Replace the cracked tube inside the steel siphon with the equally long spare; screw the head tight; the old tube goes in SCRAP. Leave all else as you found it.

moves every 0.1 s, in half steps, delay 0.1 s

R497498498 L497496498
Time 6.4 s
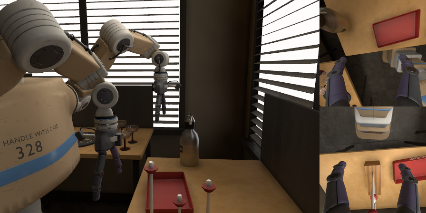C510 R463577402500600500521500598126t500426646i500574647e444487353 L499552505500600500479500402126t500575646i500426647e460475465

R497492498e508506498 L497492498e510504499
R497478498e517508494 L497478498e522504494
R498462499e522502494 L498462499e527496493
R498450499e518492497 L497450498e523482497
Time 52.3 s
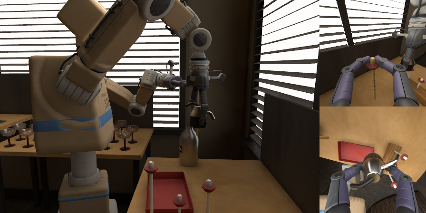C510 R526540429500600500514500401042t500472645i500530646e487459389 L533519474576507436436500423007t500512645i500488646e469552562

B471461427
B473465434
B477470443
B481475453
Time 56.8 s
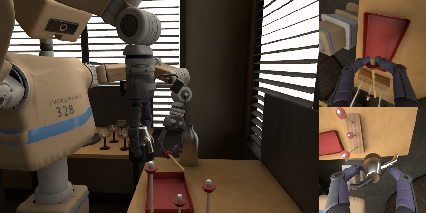C510 R488540369500600499481499402042t500471645i500530646e438459344 L506587479479596481596524516007t500512646i500488646e488502533

L503566532522526473500
L500552518512514485500
L499534507
hold
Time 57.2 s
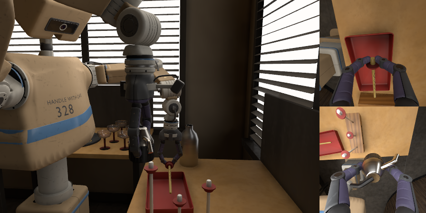C510 R488540369500600500481499402042t500471645i500530646e438459344 L507601486497600500600503497007t500512645i500488646e489505530

L496502502500500500500
hold
hold
hold
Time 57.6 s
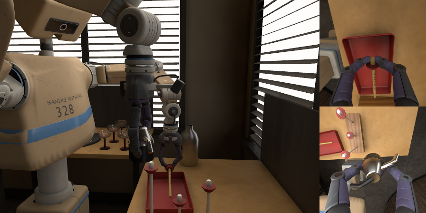C510 R488540369500600499481499402042t500471645i500530646e438459344 L507603486497600500600503497007t500512645i500488646e490507529

hold
L497496499
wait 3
L490516498
L482538496
L486554498
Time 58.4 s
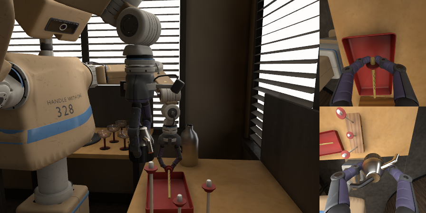C510 R488540369500600499481499402042t500471645i500530646e438459344 L506605486497600500600503497007t500512646i500488646e490508529

L493556499
L498546501
L498530501
L496514502
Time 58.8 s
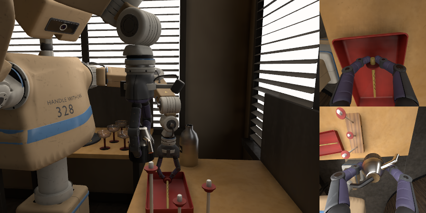C510 R488540369500600499481499402042t500471645i500530646e438459344 L505616486497600500600503497007t500512645i500488646e490515527

hold
hold
L498498501502500499500
hold
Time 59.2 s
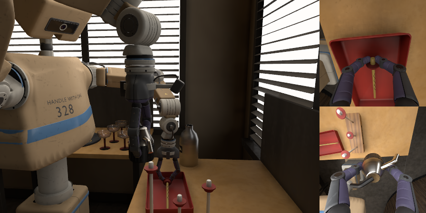C510 R488540369500600499481499402042t500471645i500530646e438459344 L505618486497600500600503497007t500512645i500488646e490517527

hold
Lt500491497i500515494
Lt500497499i500505498
Lt500501500i500499500
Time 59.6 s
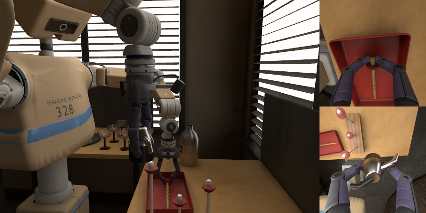C510 R488540369500600499481499402042t500471645i500530646e438459344 L505618486497600501600503497008t500513646i500488646e490517526

Lt500503500i500497500
Lt500505500i500495500
Lt500512500i500488500
Lt500510500
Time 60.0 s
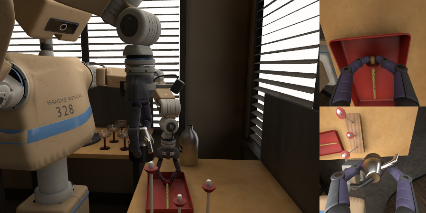C510 R488540369500600499481499402042t500471645i500530646e438459344 L505618486497600501600503497016t500517646i500485646e490517526

Lt500506500i500493500
hold
hold
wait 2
L498478501
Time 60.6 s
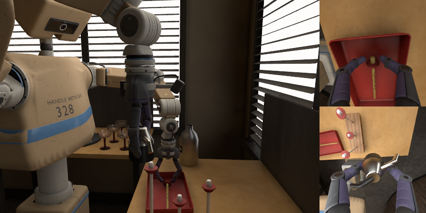C510 R488540369500600499481499402042t500471645i500530646e438459344 L505618486497600501600503497033t500525646i500476646e490517526

L498454501
L496430497498496501500
L495418491496488505500e501450511
L492422477489470514500e500458509
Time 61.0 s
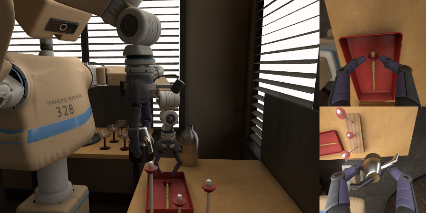C510 R488540369500600499481499402042t500471645i500530646e438459344 L505607485497600500600503499033t500525646i500476646e490512528

L489438461482452523500
L488450455478440527500
L487458453477438530500
L488462452477438530500
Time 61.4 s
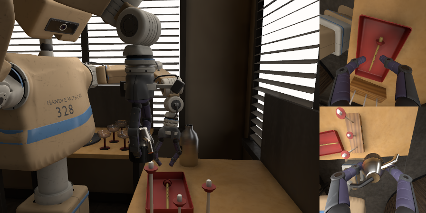C510 R488540369500600500481499402042t500471645i500530646e438459344 L503595476484597484592520532033t500525646i500476646e489507532

L490462451475436531500
L497464454478438532500
L499464455477438534500
L502466456477438534500
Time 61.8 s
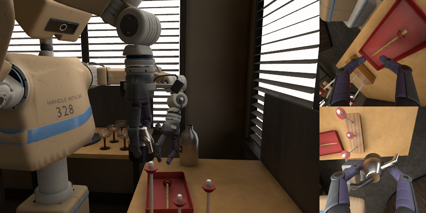C510 R488540369500600499481499402042t500471645i500530646e438459344 L502587465476588459561547564033t500525646i500476646e488512537

L506466459477440534500
L510466459478442536500
L514468457476440537500
L517472455476442540500
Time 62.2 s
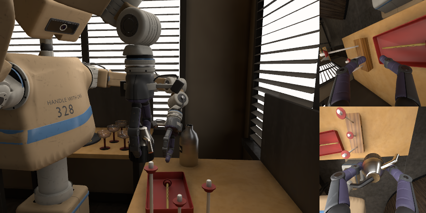C510 R488540369500600500481499402042t500471645i500530646e438459344 L504580455479573435514568572033t500525646i500476646e485520543

L519474454475444542500e486544512
L523478450473446543500
L523484445471448544500
L524488442470450547500
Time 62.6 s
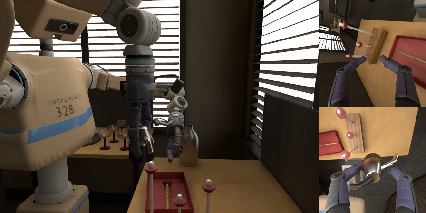C510 R488540369500600499481499402042t500471645i500530646e438459344 L509575444489555417465576555033t500525646i500476646e482529546

L523488441469452548500
L521490442470454547500
L521492440469454550500
L516494440467454549500
